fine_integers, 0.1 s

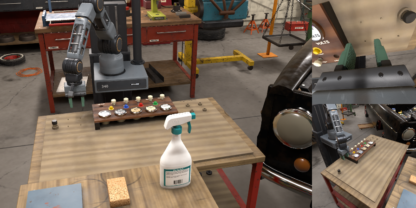R 443 -188 123, 1 0 -100, 5 -100 0, 43. Base. Camera 1925 -63 845, -88 15 -45, 17 98 0
44315,-18843,12319,-31402,-777,-106,4328,0,0,0

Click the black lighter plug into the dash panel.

45519,-24823,11799,-31476,-778,-113,4328,0,1,-4
